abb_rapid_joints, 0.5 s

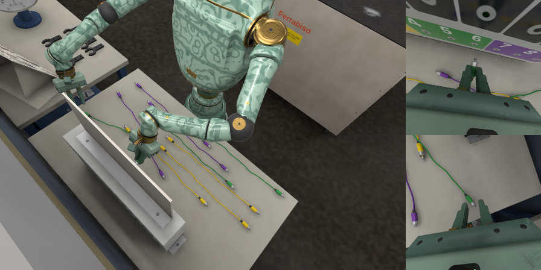R joints 49 37 -44 71 97 -86 -42, 566 -263 76, 20 39 -90, 98 -15 15, 25. L joints 70 27 -87 88 71 -85 93, 554 125 87, 41 1 -91, 2 -100 0, 13. Torso joints 424. Base. Camera 721 507 982, -41 -28 -87, -68 73 9
T_ROB_R: MoveAbsJ [49.0,37.3,-44.1,70.7,96.8,-86.3,-41.7], vmax, fine, tool0;
T_ROB_R: g_MoveTo 24.7;
T_ROB_L: MoveAbsJ [70.0,27.4,-86.9,88.1,71.0,-84.9,92.6], vmax, fine, tool0;
T_ROB_L: g_MoveTo 12.5;
Set_torso [423.6];
Set_base [0.0,0.0,0.0];

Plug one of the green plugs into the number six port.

T_ROB_L: MoveAbsJ [69.4,26.9,-86.6,85.6,69.9,-82.3,89.6], vmax, fine, tool0;
T_ROB_L: g_MoveTo 0.0;
Set_base [0.1,-0.1,0.0];
